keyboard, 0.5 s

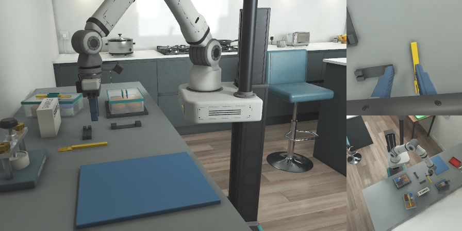R -253 287 880, 0 100 1, 18 1 -98, 36. Base. Camera 383, -1 32 95, 100 2 0

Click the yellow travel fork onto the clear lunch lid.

> a3 f35 s27 q4 x4
